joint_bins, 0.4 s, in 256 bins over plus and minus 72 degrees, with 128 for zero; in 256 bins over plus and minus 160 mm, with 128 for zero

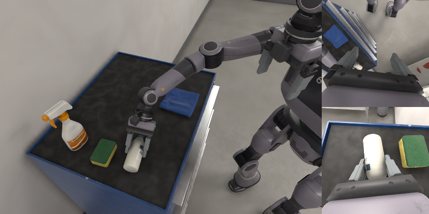R joints 79 23 -93 36 -59 44 -61, 703 -199 898, 47 49 -74, 81 -57 15, 55. L joints 137 -2 -95 73 -43 97 -104, 338 -49 1228, 0 0 -100, 0 100 0, 94. Torso joints 389. Camera 756 214 1595, -24 -62 -75, -92 39 -3

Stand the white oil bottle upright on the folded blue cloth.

131 131 127 134 127 128 132 128 128 128 128 128 128 128 128 255 128
